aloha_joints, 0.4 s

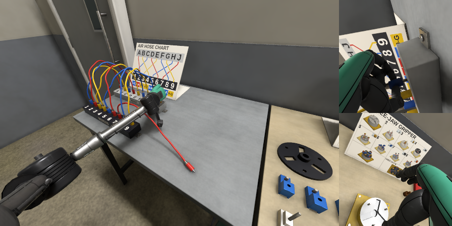R joints 79 128 -27 115 -74 89 -150, 297 -501 347, 1 0 -100, 86 -51 1, 96, tips 15 -12 123, 21 106 124, 4 106 125, -13 107 122, -28 104 102. L joints 58 35 -46 85 -9 -51 -8, 747 287 63, 58 72 -37, -79 61 -7, 2, tips 17 -34 106, 18 -58 108, 6 -45 62, -10 -43 55, -22 -43 51. Torso joints 176. Base. Head 15 26. Camera 182 24 412, 76 24 -61, 26 -97 -6
[1.020, 0.616, -0.811, 1.477, -0.154, -0.888, -0.138, 0.02, 0.017, -0.034, 0.106, 0.018, -0.058, 0.108, 0.006, -0.045, 0.062, -0.010, -0.043, 0.055, -0.022, -0.043, 0.051, 1.382, 2.242, -0.478, 2.004, -1.297, 1.548, -2.622, 1.00, 0.015, -0.012, 0.123, 0.021, 0.106, 0.124, 0.004, 0.106, 0.125, -0.013, 0.107, 0.122, -0.028, 0.104, 0.102, 0.176, 0.000, 0.000, 0.000, 0.264, 0.451]

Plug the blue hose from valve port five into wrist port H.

[1.018, 0.611, -0.812, 1.467, -0.152, -0.883, -0.137, 0.00, 0.019, -0.050, 0.097, 0.022, -0.041, 0.096, 0.006, -0.045, 0.063, -0.010, -0.043, 0.055, -0.021, -0.042, 0.051, 1.380, 2.241, -0.476, 2.004, -1.297, 1.548, -2.621, 1.00, 0.015, -0.012, 0.123, 0.021, 0.106, 0.124, 0.004, 0.106, 0.125, -0.013, 0.107, 0.122, -0.028, 0.104, 0.102, 0.176, 0.000, 0.000, 0.000, 0.264, 0.453]
